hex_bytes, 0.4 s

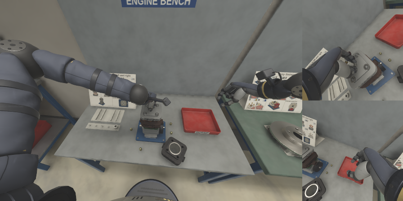R 324 333 323, -39 92 3, 8 0 100, 17, tips 15 24 124, 15 69 125, 7 44 74, -10 40 66, -21 39 59. L 1 434 364, 1 100 2, -31 2 -95, 13, tips 15 -34 124, 24 -60 125, 6 -63 125, -10 -42 57, -22 -42 52. Base. Head 5 46. Camera 704, 0 72 70, 100 0 0

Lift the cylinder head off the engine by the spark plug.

800800800800800800D2E80080080080080080080080080080080080080080080080780A79E800800800FFF800800800800800800800800800800800800800800800800800800800800
